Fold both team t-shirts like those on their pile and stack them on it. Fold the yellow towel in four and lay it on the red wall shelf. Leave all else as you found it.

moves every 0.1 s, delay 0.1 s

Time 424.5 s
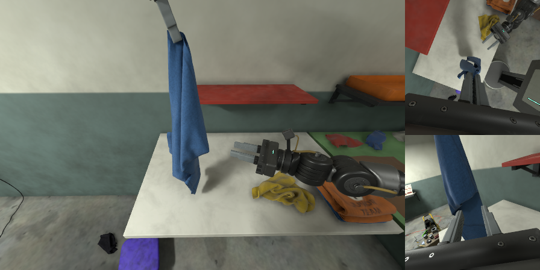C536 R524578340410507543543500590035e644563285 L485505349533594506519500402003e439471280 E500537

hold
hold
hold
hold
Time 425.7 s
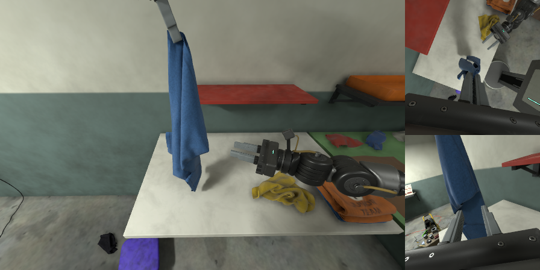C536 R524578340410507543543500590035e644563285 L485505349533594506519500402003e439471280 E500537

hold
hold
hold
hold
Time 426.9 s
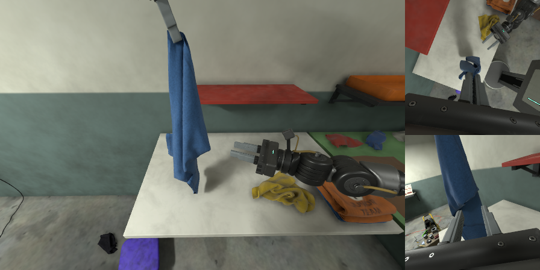C536 R524578340410507543543500590035e644563285 L485505349533594506519500402003e439471280 E500537

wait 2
R500500500500499500500
R500500501500497501500 L499499498500503500500
R500500502500494501500 L498499496500507500500
R498500502500489502500e498495505 L497499494500511500500
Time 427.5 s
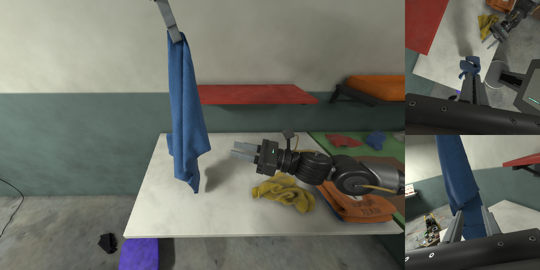C536 R524578340409506541541500591035e644563285 L485505348533594506517500401003e439471280 E500537

R497499502501486502500 L496499493500514500500
R496499502501485502500 L495499492500515500500
R496499501500485502500 L495500491500515501500
R496499501500485503500 L496500491500515501500
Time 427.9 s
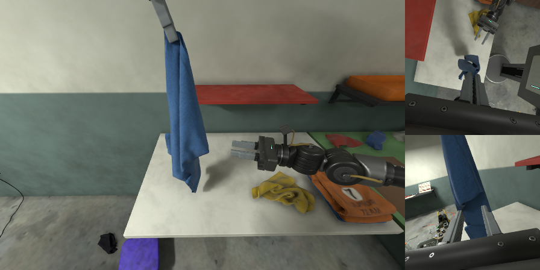C536 R523578341404504527527500596035e642562288 L484504346534594501501500400003e438470279 E500537

R496499500500484503500 L497500490500515501500
R496499499501484503500 L497499490500515500500
R495499499501485502500 L497499490500515500500
R495499498500485502500 L497500490500516500500
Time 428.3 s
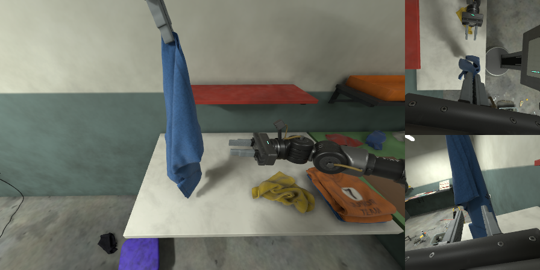C536 R521578341400500503503500600035e638562293 L482505342532595493479500402003e436469278 E500537

R495498497500485502500 L497500490500516500500
R495499496500485503500 L497500491500515500500
R495499495500486503500 L497500492500515501500
R493500495499486502500 L497500492500515501500
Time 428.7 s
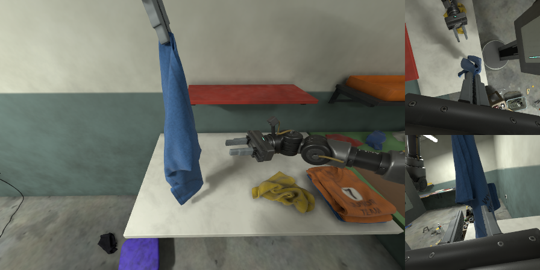C536 R520578339402497483483500599035e633563299 L481505338530595487459500409003e435469278 E500537

R491499495499486502500 L497500492500516501500
R489500495499485502500 L497499491500516500500
R487500494499485502500 L497499491500516500500
R486501493499486502500 L497499491500515500500
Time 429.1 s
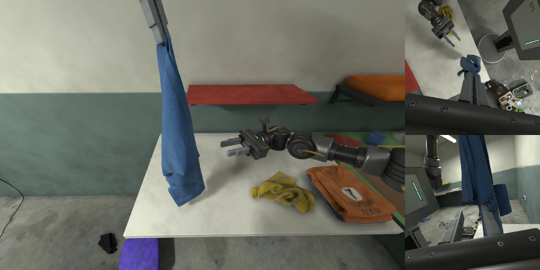C536 R516577338407494464464501593035e626565306 L480505335525595481440500420003e435469277 E500537

R485501492499486502500 L497499492501515501500
R484501492499486502500 L497499492501515501500
R482501492499486502503 L498500492500515501500e504499497
R480502491499486502500 L497501491500515500500e503499497
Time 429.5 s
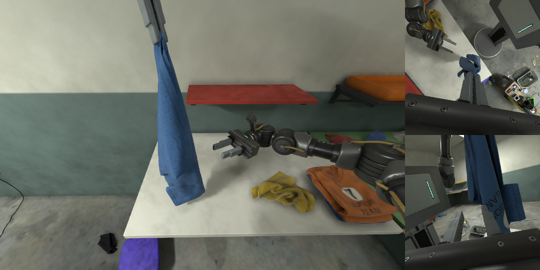C536 R510578335416491447447501585035e616568313 L479504332520595478425500434003e435468276 E500537

R480502491499486502500 L497500492500515500500
R484501492499489502497 L497499493500512500500
R489500495499492502500 L497499495500509501500
R494500497 L499500497
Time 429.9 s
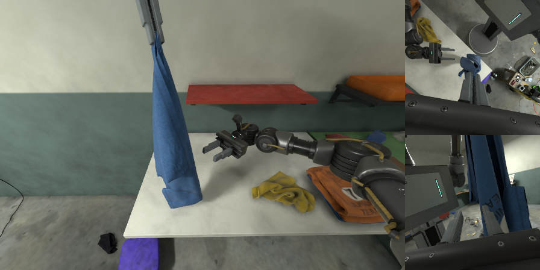C536 R504578332425488435434500575038e604570319 L478504330516595475415500447003e436468275 E500537

R498500499500498500500 L500500498500502500500
hold
hold
hold
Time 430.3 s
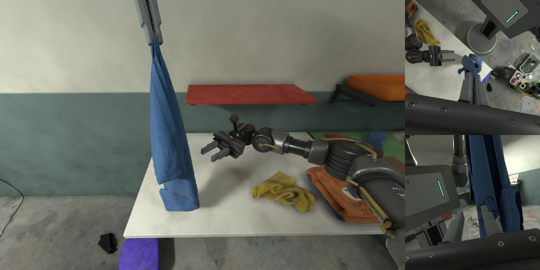C536 R502578331428487432431500573034e601571320 L478504329514596474413500451003e436468275 E500537

hold
hold
hold
hold
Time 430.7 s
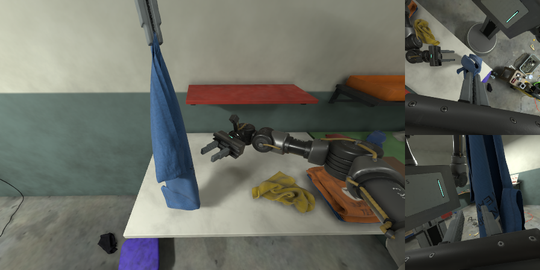C536 R502578331428487432431500573034e601571320 L478504329514595474413500451003e436468275 E500537

hold
hold
hold
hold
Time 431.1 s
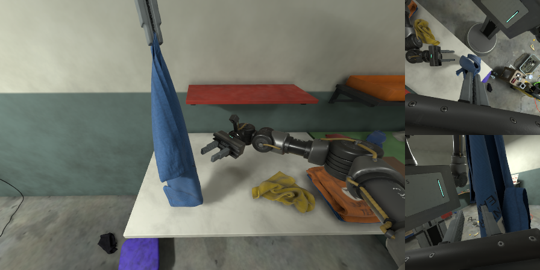C536 R502578331428487432431500573034e601571320 L478504329514595474413500451003e436468275 E500537

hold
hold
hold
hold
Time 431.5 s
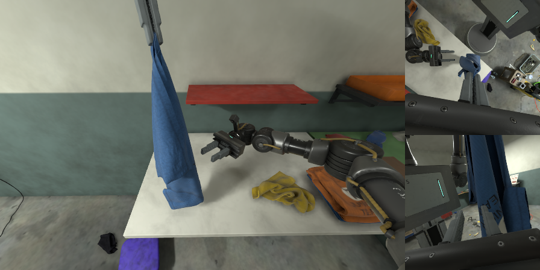C536 R502578331428487432431500573034e601571320 L478504329514595474413500451003e436468275 E500537

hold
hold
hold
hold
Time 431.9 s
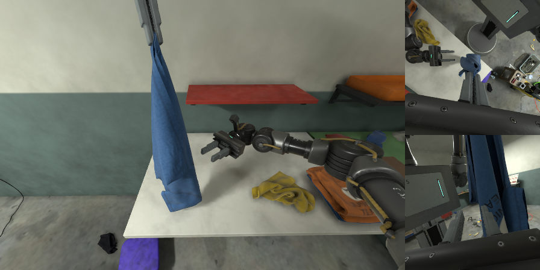C536 R502578331428487432431500573034e601571320 L478504329514595474413500451003e436468275 E500537

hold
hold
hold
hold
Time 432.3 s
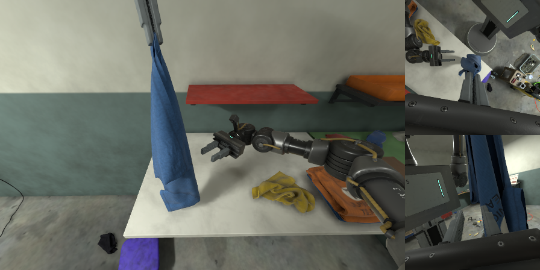C536 R502578331428487432431500573034e601571320 L478504329514595474413500451003e436468275 E500537

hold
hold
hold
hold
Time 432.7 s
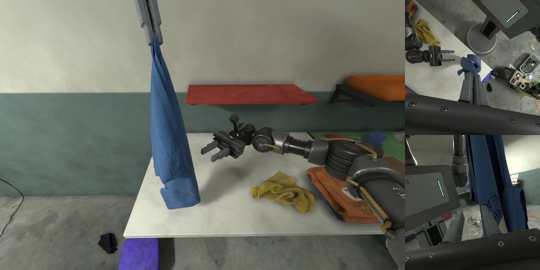C536 R502578331428487432431500573034e601571320 L478504329514595474413500451003e436468275 E500537

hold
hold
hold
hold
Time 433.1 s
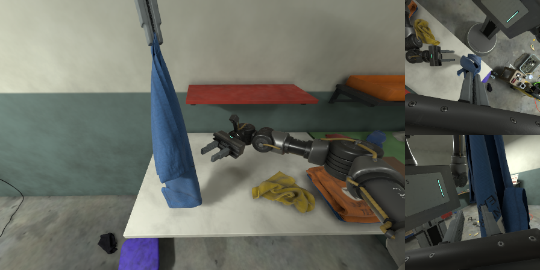C536 R502578331428487432431500573034e601571320 L478504329514595474413500451003e436468275 E500537

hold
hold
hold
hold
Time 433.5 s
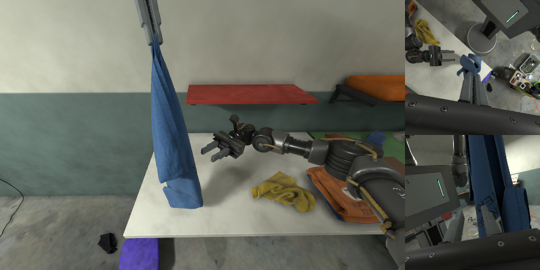C536 R502578331428487432431500573034e601571320 L478504329514595474413500451003e436468275 E500537

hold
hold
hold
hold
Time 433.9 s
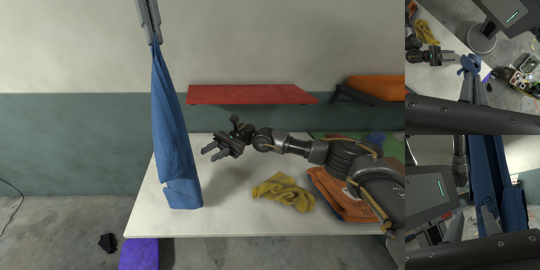C536 R502578331428487432431500573034e601571320 L478504329514595474413500451003e436468275 E500537

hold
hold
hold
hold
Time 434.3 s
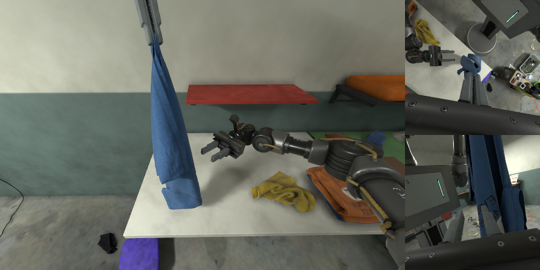C536 R502578331428487432431500573034e601571320 L478504329514595474413500451003e436468275 E500537

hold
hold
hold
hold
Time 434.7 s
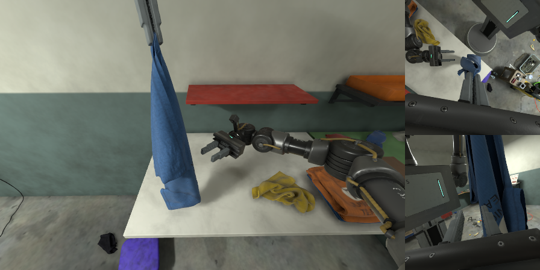C536 R502578331428487432431500573034e601571320 L478504329514595474413500451003e436468275 E500537

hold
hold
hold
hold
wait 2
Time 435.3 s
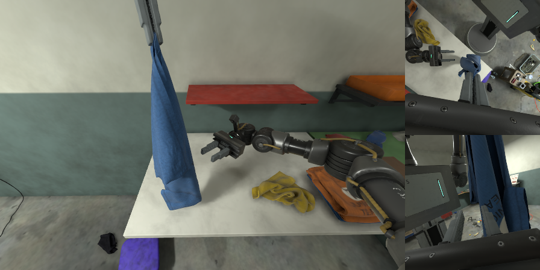C536 R502578331428487432431500573034e601571320 L478504329514595474413500451003e436468275 E500537

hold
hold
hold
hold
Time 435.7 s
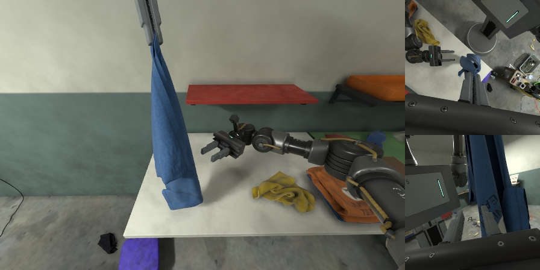C536 R502578331428487432431500573034e601571320 L478504329514595474413500451003e436468275 E500537

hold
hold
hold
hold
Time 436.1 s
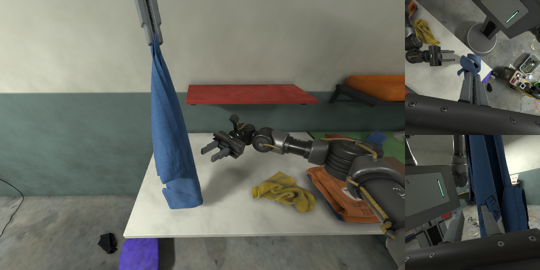C536 R502578331428487432431500573034e601571320 L478504329514595474413500451003e436468275 E500537

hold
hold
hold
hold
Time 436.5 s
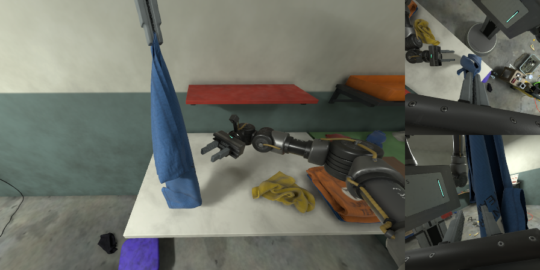C536 R502578331428487432431500573034e601571320 L478504329514595474413500451003e436468275 E500537

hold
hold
R500501497500503501500
R500501493499507502500
R501502488498512503500
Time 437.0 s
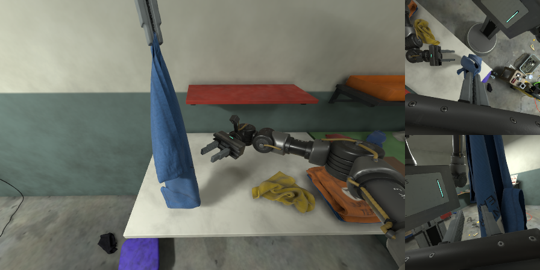C536 R502579331426487434433500574034e602571320 L478504329515595474413500451003e436468275 E500537

R502502486498515504500
R502503485497516504500
R502502486497516504500
R501501488497516504500e525508481
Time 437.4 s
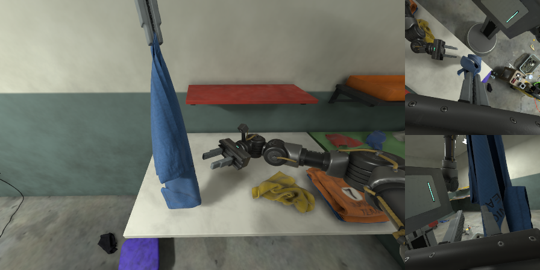C536 R503580325416481450449500586034e612575313 L478504329514595474413500451003e436468275 E500537

R500501489498516504500
R498500488498516505500
R495500486498516505500
R488499486499516505500
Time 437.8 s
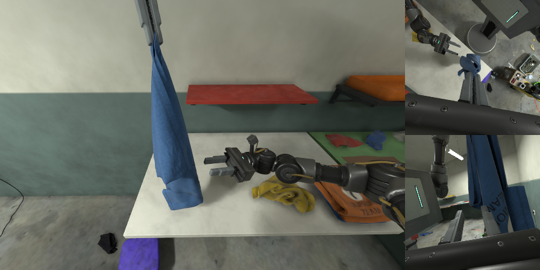C536 R502580321408474470469500595034e621579306 L478504329515595474413500451003e436468275 E500537

R481499487499515505500 L500499500
R481498491499512504500
R485499495499509503500
R492499498
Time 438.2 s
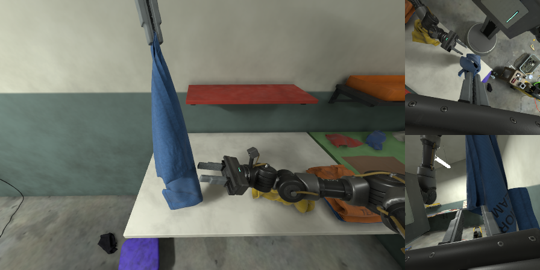C536 R496579317406469487487500599034e622585303 L478504329514595474413500451003e436468275 E500537

hold
hold
hold
hold
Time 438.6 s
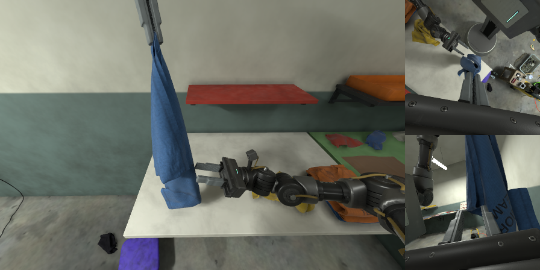C536 R495579316406468490489500599034e620587303 L478504329514596474413500451003e436468275 E500537

hold
hold
hold
hold
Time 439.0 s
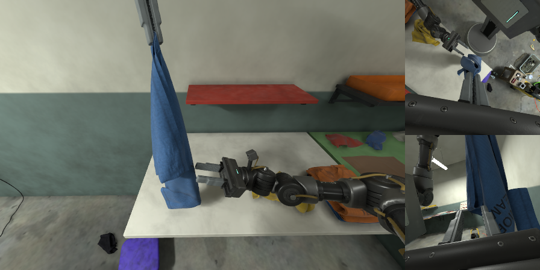C536 R495579316406468490489500599034e621587303 L478504329514595474413500451003e436468275 E500537

hold
hold
hold
hold
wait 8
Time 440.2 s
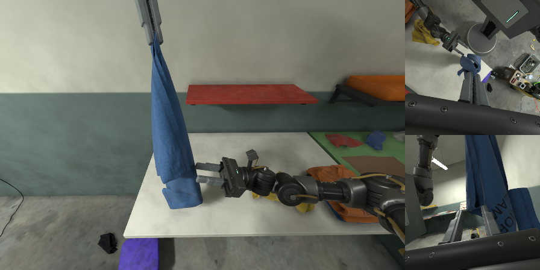C536 R495579316406468490489500599034e620587303 L478504329514595474413500451003e436468275 E500537

hold
hold
hold
hold
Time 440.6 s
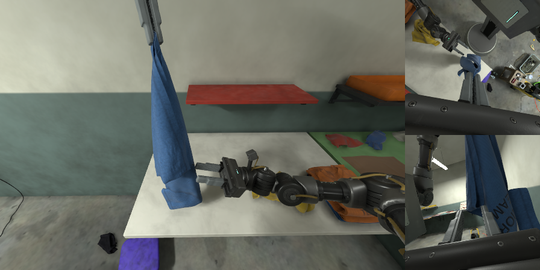C536 R495579316406468490489500599034e620587303 L478504329514595474413500451003e436468275 E500537

hold
R497499501500500500505
R494498501
R490497502
R488496501
R487496501
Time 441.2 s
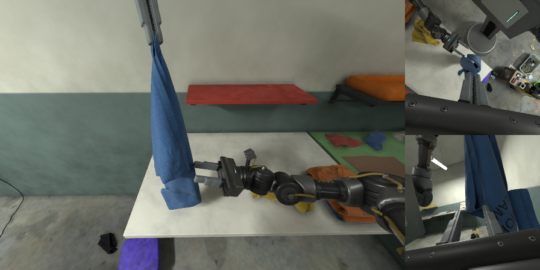C536 R493579317406468490489500599039e619587304 L478504329514596474413500451003e436468275 E500537

R487496500
R486496500
R485495499
R485495498e488498509
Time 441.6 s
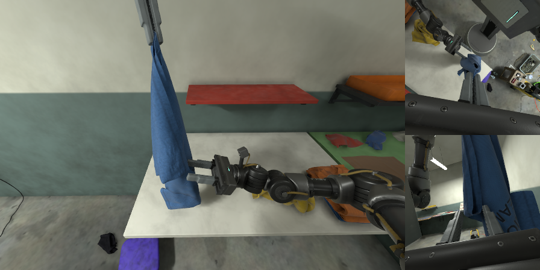C536 R488577317406468490489500599039e615588307 L478504329514596474413500451003e436468275 E500537

R487495498
R490496498
R493498498
hold
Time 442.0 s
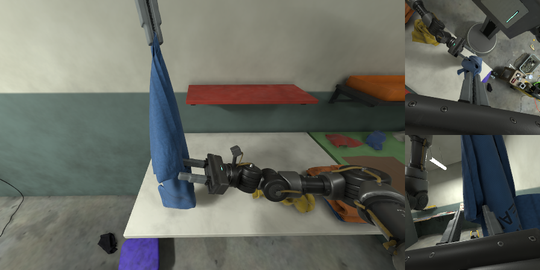C536 R483576316406468490489500599039e610588310 L478504329514595474413500451003e436468275 E500537

hold
hold
R500500500500500500461
hold
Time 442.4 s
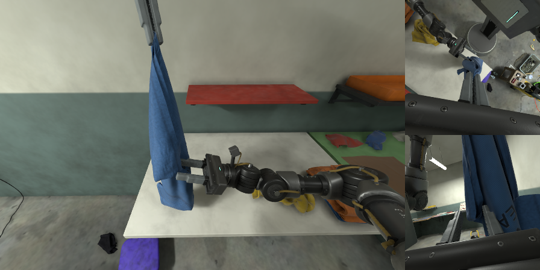C536 R482575316406468490489500599039e609588310 L478504329514596474413500451003e436468275 E500537

hold
hold
hold
hold
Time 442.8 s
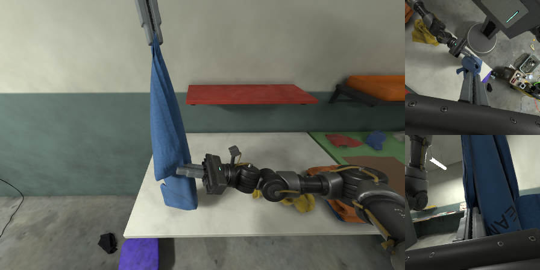C536 R482575316406468490489500599003e609588310 L478504329514595474413500451003e436468275 E500537

hold
hold
hold
hold
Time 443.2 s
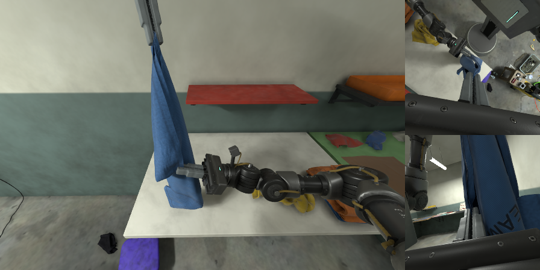C536 R482575316406468490489500599003e609588310 L478504329514595474413500451003e436468275 E500537

hold
hold
R505498500500501497500 L498501499500497500500
R510495499501501493500 L496501499500494500500
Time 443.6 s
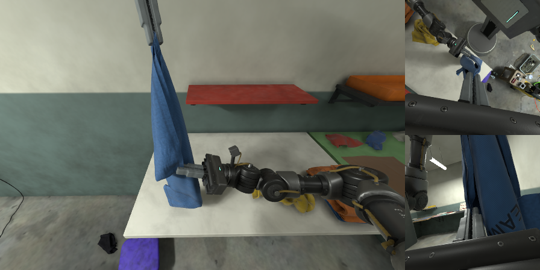C536 R482575316406468490489500599003e609588310 L478504329514595474413500451003e436468275 E500537

R516492498501501489500 L494500499501491500500
R520490497501500486500 L493500498501489500500
R522489496501500484500 L492500498500488500500
R523487496502501484500 L491500498500487500500
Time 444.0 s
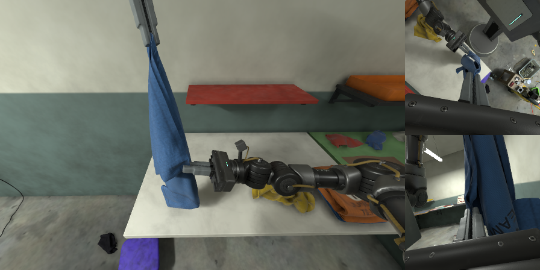C536 R487573316402480491491500600003e617578309 L476505329517596476419500442003e434467273 E500537

R523486498502501484500 L490500498500487500500
R523485500502501484500 L490500497500487500500
R522485500501500484500e519452488 L491500495500487500500
R521485500501500484500e517452486 L491501495500488500500
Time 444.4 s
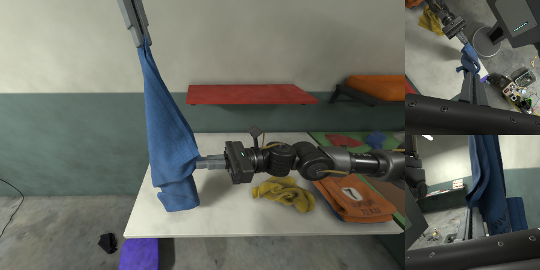C536 R496568315400501492492500600003e627561305 L472505328521596479430500428003e429466270 E500537

R521485498501500484500 L492502495500488500500
R522485497501501484500 L491502496500488500500
R522482498501501484500 L491502496500488500500
R522481499501501484500 L490504495500489501500
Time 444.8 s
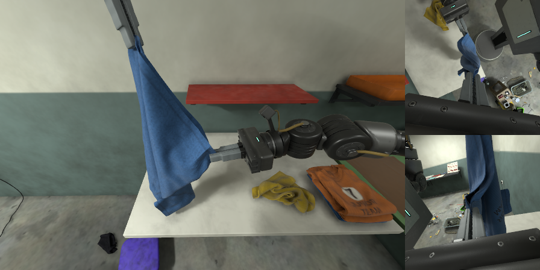C536 R505561314403522493493500600003e633543299 L469505326524596483443500418003e425464266 E500537

R522480500501501484500 L490505493500490501500
R522479500501501484500 L489505492500490500500
R522476500501501484500 L489506492500490500500
R521473500501500484500 L489506492500489500500
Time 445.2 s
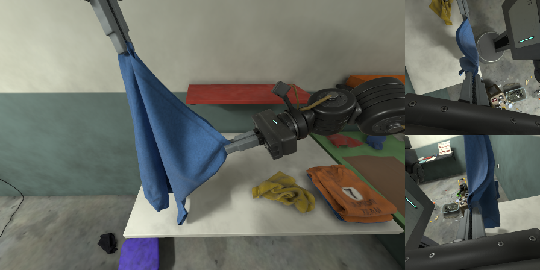C536 R512555314408540495494500600003e636530292 L466507324526596486454500411003e420464262 E500537

R520473500501500484500 L490507491500489500500
R520474499501501484500e492462486 L491507491500489500500
R518477499501501483500 L491506491500490500500e483501494
R516478499501501483500 L493506491500490500500e484502498
